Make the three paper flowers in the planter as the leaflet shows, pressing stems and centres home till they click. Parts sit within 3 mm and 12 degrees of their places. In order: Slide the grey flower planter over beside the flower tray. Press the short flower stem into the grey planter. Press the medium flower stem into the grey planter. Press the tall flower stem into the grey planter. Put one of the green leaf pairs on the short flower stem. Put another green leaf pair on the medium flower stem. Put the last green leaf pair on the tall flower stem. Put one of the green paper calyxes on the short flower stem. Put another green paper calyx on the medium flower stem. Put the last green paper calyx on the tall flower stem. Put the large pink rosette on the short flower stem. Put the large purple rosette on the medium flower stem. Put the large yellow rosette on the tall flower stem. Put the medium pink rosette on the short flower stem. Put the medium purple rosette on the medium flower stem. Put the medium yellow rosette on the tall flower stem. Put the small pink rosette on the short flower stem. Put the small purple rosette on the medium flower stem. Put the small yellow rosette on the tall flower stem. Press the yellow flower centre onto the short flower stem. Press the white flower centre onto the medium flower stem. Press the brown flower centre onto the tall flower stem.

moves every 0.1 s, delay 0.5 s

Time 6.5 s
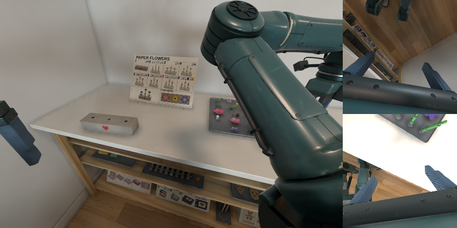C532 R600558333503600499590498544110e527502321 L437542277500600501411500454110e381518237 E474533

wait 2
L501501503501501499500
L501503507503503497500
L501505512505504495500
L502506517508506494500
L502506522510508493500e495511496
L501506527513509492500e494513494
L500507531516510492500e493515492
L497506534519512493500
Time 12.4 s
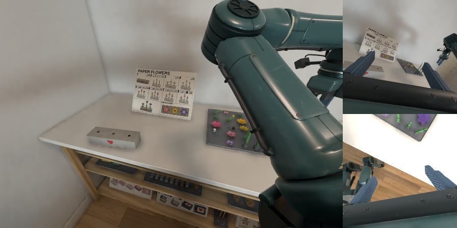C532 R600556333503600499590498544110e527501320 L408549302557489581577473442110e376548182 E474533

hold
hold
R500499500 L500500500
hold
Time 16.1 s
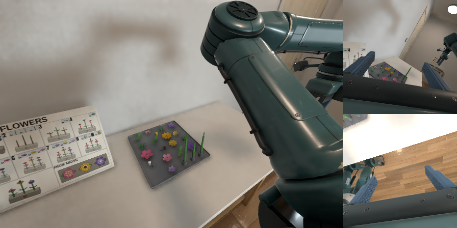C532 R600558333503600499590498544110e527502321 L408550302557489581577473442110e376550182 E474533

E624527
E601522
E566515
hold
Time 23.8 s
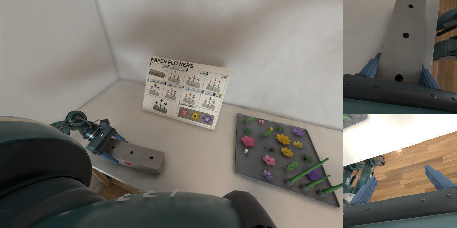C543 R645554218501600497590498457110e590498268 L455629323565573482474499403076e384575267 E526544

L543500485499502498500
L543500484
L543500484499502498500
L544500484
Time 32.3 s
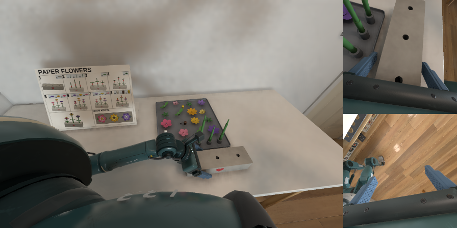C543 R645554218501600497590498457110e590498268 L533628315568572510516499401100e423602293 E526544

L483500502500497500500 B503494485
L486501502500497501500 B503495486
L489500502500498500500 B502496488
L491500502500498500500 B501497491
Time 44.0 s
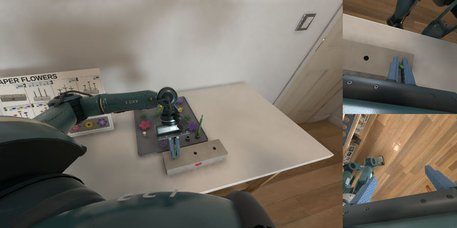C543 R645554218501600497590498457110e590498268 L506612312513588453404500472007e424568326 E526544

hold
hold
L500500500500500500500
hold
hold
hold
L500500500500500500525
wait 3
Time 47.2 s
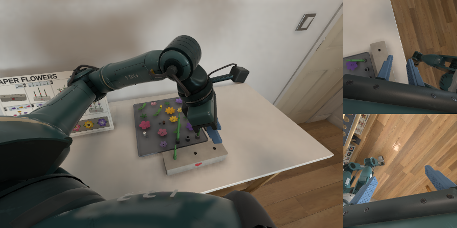C543 R645554218501600497590498457110e590498268 L534569306548587493486500401032e443552336 E526544

L493529527501472500500
L492529527500472499500
L492530526500471499500
L493530525501471500500
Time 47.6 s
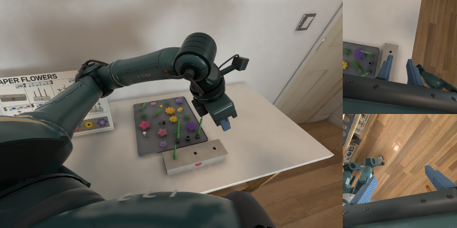C543 R645554218501600497590498457110e590498268 L538571318546588514530499405032e447550337 E526544

L494530523501472501500
L495531522500473500500e511512497
L496531521500475500500
L498526517500483500500
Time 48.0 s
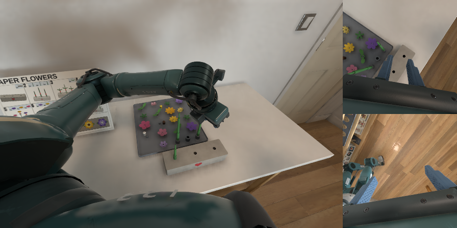C543 R645554218501600497590498457110e590498268 L534584330537587532567499426032e446556335 E526544

L500520512500493500500
L501511507501498500500
hold
hold
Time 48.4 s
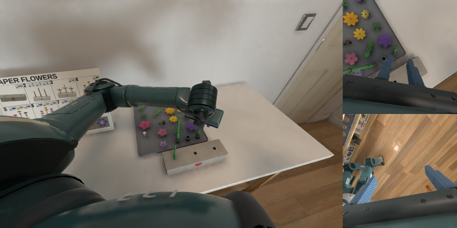C543 R645554218501600497590498457110e590498268 L531598340520587544592500461032e449562334 E526544

L500500500
hold
L501505502
L502510505
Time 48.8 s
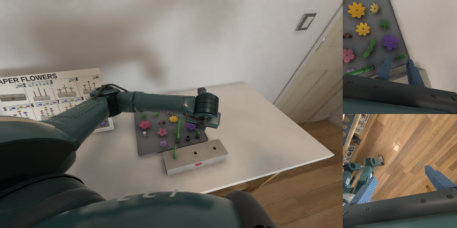C543 R645554218501600497590498457110e590498268 L531606346512587547597500476032e451566333 E526544

L503512507
L502512507499501499500
L502510505
L501508504500500500500
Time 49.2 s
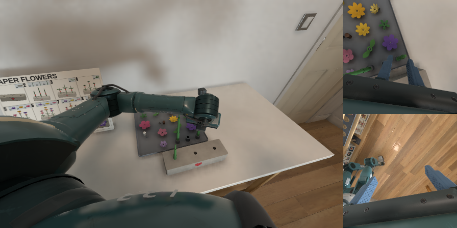C543 R645554218501600497590498457110e590498268 L531607346512587548597500476032e451566333 E526544

L501505503
L501503502
L500502501
hold
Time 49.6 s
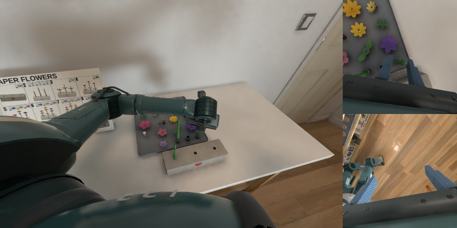C543 R645554218501600497590498457110e590498268 L532612349513587547597499475032e451567332 E526544

hold
L500499500500500500468
hold
hold
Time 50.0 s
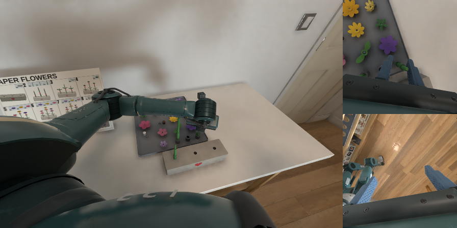C543 R645554218501600497590498457110e590498268 L532614350513587547597499475032e451568332 E526544

hold
hold
hold
hold
L500497500
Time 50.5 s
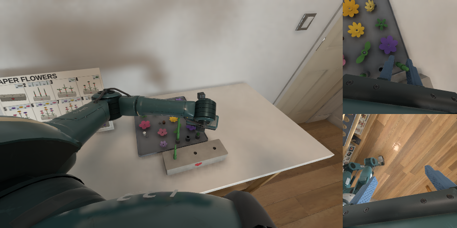C543 R645554218501600497590498457110e590498268 L532614350513587547597499475023e451568332 E526544

L500492500
L500486500
L500483500
L500483500
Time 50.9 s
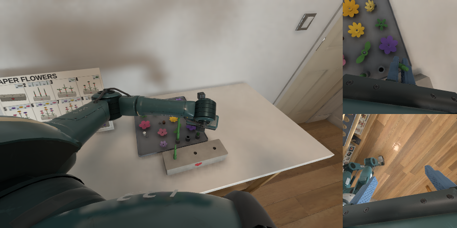C543 R645554218501600497590498457110e590498268 L532614350513587547597499475008e451568332 E526544

L500486500
L501492500
hold
L500500500
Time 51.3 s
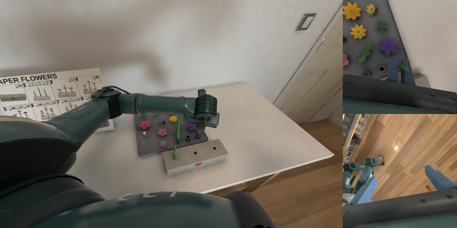C543 R645554218501600497590498457110e590498268 L532610350513587547597499475008e451567332 E526544

hold
L500499499
L503491495
L507480488
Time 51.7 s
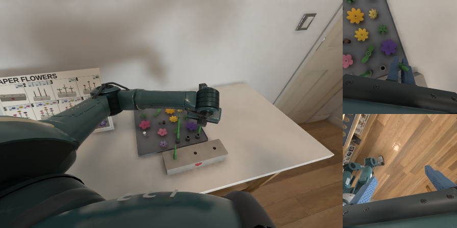C543 R645554218501600497590498457110e590498268 L533605350513587547597499475008e452565333 E526544

L515478474e523486503
L523482461e534478503
L524492459500499501500e537479501
L521503464e532487498
L514511476e522493497
L506515489e510497498
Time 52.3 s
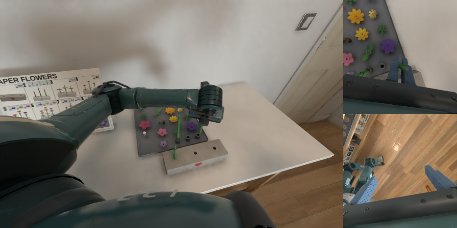C543 R645554218501600497590498457110e590498268 L535599346513587547597499475008e457562334 E526544

L501511497
hold
L500501500
hold
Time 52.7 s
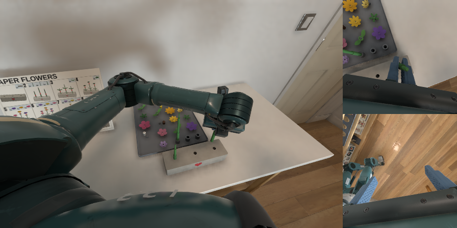C543 R645554218501600497590498457110e590498268 L543597331512587547597500476008e469556334 E526544

hold
L501501500
L502502500
L501502500
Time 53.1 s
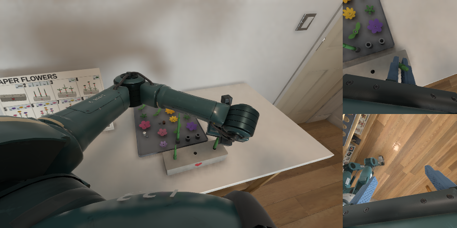C543 R645554218501600497590498457110e590498268 L545601328512588547597500476008e471555334 E526544

L500501500499500499500
hold
L500500500500500500500
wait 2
L501501501
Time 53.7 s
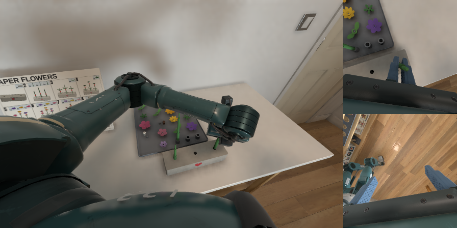C543 R645554218501600497590498457110e590498268 L546602328512588547597500476008e472556333 E526544

L501504501
L500505500
L500505500
L500506500
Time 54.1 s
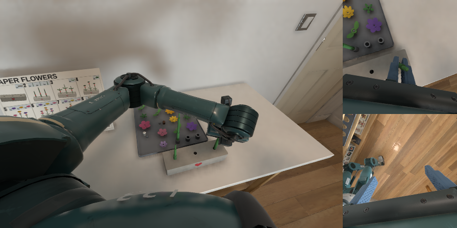C543 R645554218501600497590498457110e590498268 L546602328512588546597499476008e471556333 E526544

L500506500
L500506500
L500506500
L500506500
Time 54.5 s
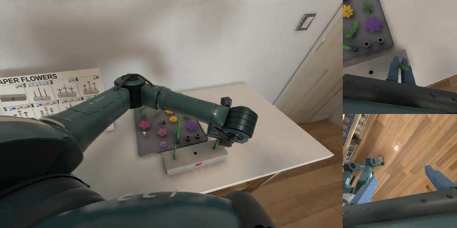C543 R645554218501600497590498457110e590498268 L546604328512588547597499476008e471556333 E526544

L500505500
L500504500
hold
hold
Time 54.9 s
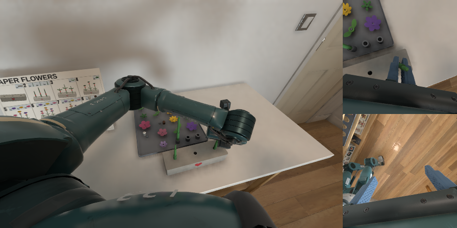C543 R645554218501600497590498457110e590498268 L546606329512588546597499476008e471558333 E526544

L501500500
hold
L500501500
L500503500501500500500
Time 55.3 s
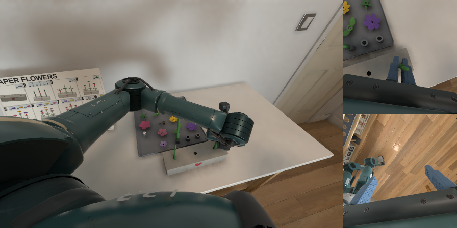C543 R645554218501600497590498457110e590498268 L546608329512588547597499476008e471559333 E526544

L500505500
L501506500
L501506500
hold
hold
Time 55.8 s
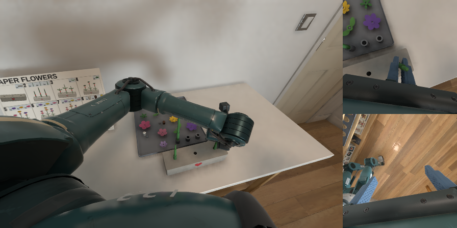C543 R645554218501600497590498457110e590498268 L546609329512588547597500476008e471559333 E526544

L500504501
L500502501
hold
hold
L500500500
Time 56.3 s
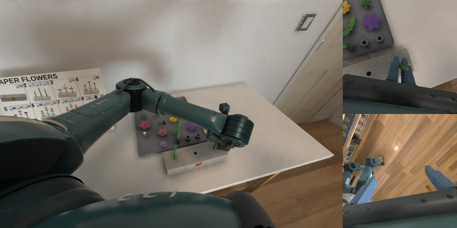C543 R645554218501600497590498457110e590498268 L546609329512587547597500476008e472559333 E526544

hold
hold
hold
L500500500500500500524
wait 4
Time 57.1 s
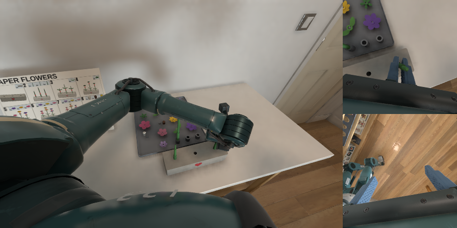C543 R645554218501600497590498457110e590498268 L546609328512587547597500476008e471559333 E526544

L499491495
L497479487500499501500
L493465479500496500500e510475503
L489456472500493500500e515452504
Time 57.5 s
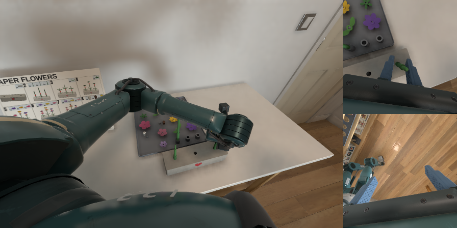C543 R645554218501600497590498457110e590498268 L546609328512587547597499476031e471559333 E526544

L484453469500491500500e516438502
L479454468500490501500e512433497
L472456469500490501500e505429492
L465461472500489501500e495431489
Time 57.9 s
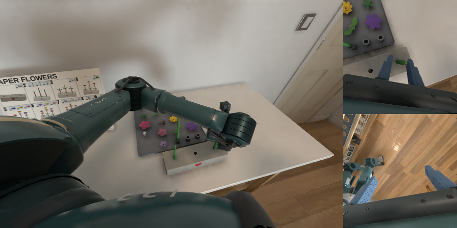C543 R645554218501600497590498457110e590498268 L545605326511587547597500477032e472558333 E526544

L459477491499489500500e477443491
L455497515499489500500e459462498
L460515534499489501500e455490507
L470527544499489501500e461513511
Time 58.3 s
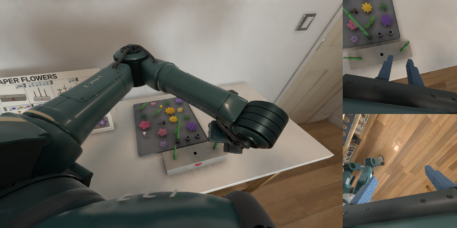C543 R645554218501600497590498457110e590498268 L538585313506587548599499488032e478533333 E526544

L480536546500490500500e468523512
L485539545501490500500e478525509
L489539539501491500500e485527508
L491537532500492500500e489529507
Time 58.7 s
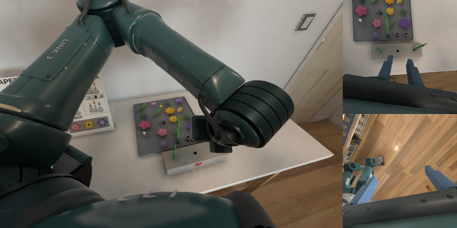C543 R645554218500600497590498457110e590498268 L522575309499587549600499504032e469510330 E526544

L494530523500495500500
L497522515
L499512507
L500504502
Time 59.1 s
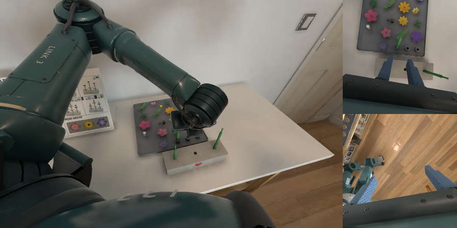C543 R645554218501600497590498457110e590498268 L511591330490587548598500521032e453520335 E526544

hold
hold
L499505503
L498510506
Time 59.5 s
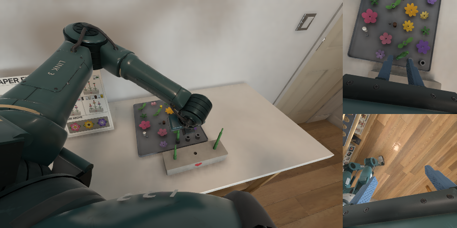C543 R645554218501600497590498457110e590498268 L508603339487587547596500527032e451527337 E526544

L498513507
L498512506
L498509505
L499506504
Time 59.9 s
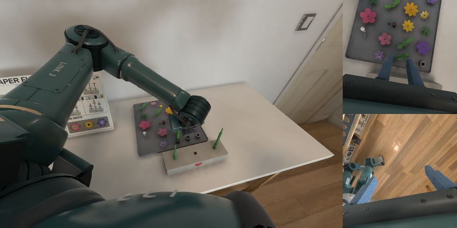C543 R645554218501600497590498457110e590498268 L508604339487587547596499527032e451528337 E526544

L500505502
L500503501
hold
hold
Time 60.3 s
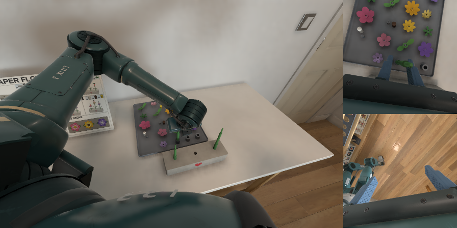C543 R645554218501600497590498457110e590498268 L507609342487587547596500527032e450531337 E526544

L500500500500500500468
hold
hold
hold
